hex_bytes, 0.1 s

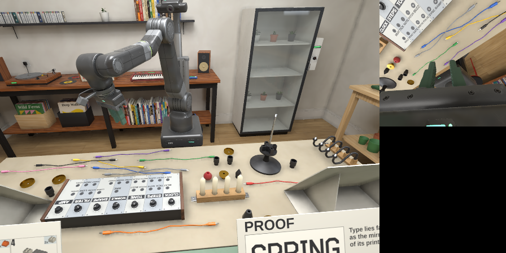R -277 349 681, 14 97 20, -84 1 54, 26. Base. Camera 668, -1 49 87, 100 2 0

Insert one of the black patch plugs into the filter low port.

84E8EC8ED873744938C34800800800
